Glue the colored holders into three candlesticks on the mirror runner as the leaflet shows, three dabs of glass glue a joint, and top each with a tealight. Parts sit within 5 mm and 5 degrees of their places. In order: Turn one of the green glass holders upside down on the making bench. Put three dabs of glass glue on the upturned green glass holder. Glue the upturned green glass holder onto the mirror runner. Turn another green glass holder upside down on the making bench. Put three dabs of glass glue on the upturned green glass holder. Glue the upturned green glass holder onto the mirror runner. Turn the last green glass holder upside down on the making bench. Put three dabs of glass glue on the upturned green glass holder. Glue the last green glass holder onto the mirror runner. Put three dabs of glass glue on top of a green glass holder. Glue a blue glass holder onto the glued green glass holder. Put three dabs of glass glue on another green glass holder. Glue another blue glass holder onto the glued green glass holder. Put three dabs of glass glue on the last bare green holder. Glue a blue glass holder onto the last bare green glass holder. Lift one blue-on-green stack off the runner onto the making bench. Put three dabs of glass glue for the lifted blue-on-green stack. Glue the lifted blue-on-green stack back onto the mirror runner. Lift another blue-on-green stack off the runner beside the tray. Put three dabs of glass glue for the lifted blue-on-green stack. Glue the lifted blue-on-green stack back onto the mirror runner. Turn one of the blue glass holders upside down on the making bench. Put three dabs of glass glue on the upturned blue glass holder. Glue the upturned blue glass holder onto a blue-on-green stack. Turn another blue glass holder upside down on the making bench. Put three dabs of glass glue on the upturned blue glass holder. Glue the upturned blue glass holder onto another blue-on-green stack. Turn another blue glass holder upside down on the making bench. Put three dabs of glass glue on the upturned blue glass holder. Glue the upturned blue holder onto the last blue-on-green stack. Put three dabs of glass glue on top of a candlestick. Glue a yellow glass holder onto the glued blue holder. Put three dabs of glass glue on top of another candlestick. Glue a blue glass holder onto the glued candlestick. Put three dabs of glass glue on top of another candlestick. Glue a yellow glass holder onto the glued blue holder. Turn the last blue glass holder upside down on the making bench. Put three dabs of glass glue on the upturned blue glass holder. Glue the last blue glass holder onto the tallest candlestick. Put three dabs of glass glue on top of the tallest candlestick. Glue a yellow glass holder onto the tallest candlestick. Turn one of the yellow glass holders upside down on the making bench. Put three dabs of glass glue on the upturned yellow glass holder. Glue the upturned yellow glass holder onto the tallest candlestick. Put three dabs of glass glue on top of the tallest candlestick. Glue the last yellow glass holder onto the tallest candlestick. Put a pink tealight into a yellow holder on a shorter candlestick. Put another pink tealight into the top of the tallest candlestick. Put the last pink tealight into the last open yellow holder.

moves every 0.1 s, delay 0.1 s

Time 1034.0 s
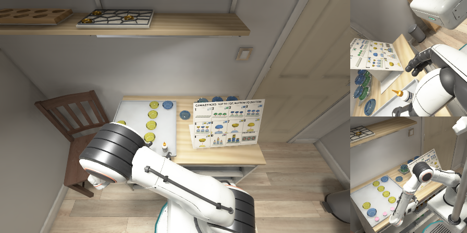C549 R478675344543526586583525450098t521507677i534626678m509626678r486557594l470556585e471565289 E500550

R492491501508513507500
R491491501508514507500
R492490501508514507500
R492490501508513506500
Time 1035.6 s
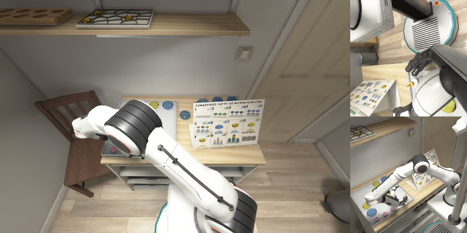C549 R468655350589517542512580441098t521507677i534626678m509626678r486557594l470556585e479562303 E500550

R505485516514509505500
R506485517514508505500
R508485519515507505500
R510485519515506504500
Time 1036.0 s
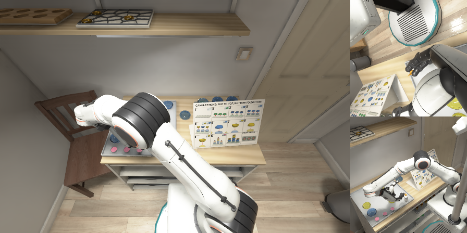C549 R470649357594516532498591459098t521507677i534626678m509626678r486557594l470556585e484558305 E500550

R512485520515505504500
R513485520516505504500
R514485521516504504500
R514487521516503504500
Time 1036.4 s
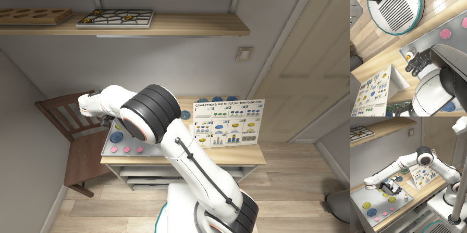C549 R475642365595515526490598482098t521507677i534626678m509626678r486557594l470556585e490553305 E500550

R515488521516502504500
R516488522516501504500
R517488523517501505500
R518489523517501505500
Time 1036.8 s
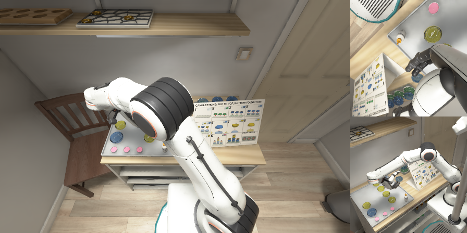C549 R481637375596514525484598507098t521507677i534626678m509626678r486557594l470556585e496548304 E500550

R517490522516500506500
R516491521516498506500
R516491520516497506500
R515493518515497507500
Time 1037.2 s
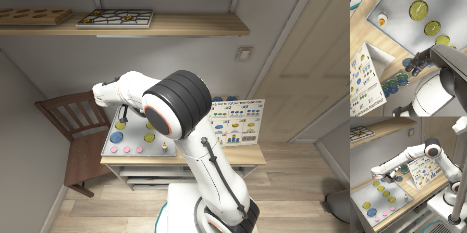C549 R488633386595516527476592531098t521507677i534626678m509626678r486557594l470556585e503542301 E500550

R513494515513497507500
R510494513512497506500
R507496509508498504500
R505498506505499503500
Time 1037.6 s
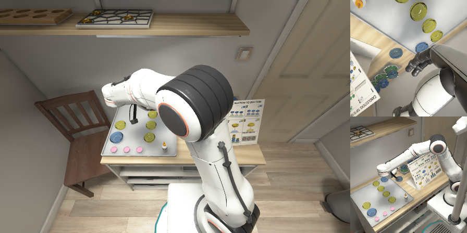C549 R493630393592518533466581549098t521507677i534626678m509626678r486557594l470556585e509538297 E500550

R504499503
hold
R501499499500499500500
hold
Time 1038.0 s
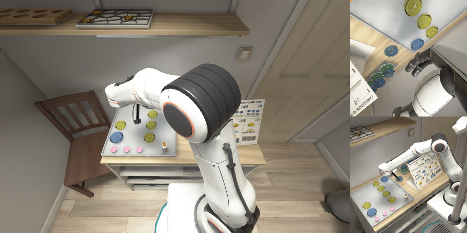C549 R494630395592519535464578552098t521507677i534626678m509626678r486557594l470556585e511537297 E500550

hold
R502500500501499501500
R503501502503499503500
R505502505505498506500
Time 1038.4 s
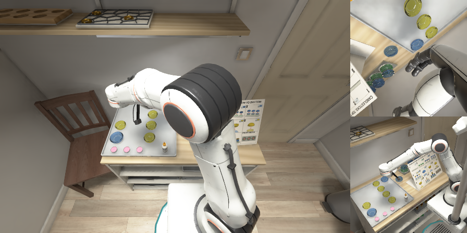C549 R494630396591520536463577552098t521507677i534626678m509626678r486557594l470556585e511537296 E500550

R506503507507497509500
R507504507509496511500
R507506507509496513500
R506509505508496515500
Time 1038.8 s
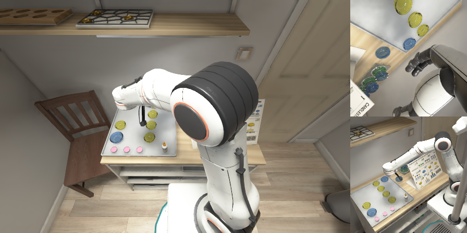C549 R496632399587526542452566558098t521507677i534626678m509626678r486557594l470556585e516534293 E500550

R505513501507497516500
R504516497505498517500
R504518494503499517500
R504518493501500517500
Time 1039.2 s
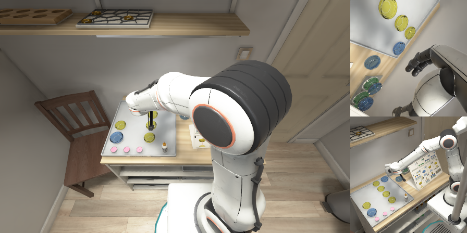C549 R497639400578541548437547562098t521507677i534626678m509626678r486557594l470556585e522531289 E500550

R503519492500502517500
R504519492499505517500
R504519492498506516500
R504517494498508516500
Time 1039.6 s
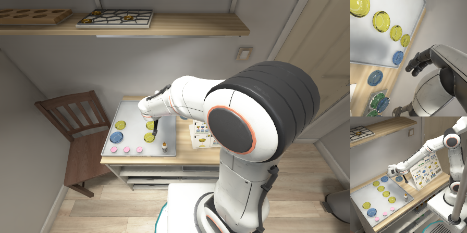C549 R497648397567558546430530565098t521507677i534626678m509626678r486557594l470556585e526530286 E500550

R504515497498509515500
R504513500498510513500
R504511501498511513500
R505510503499512513500
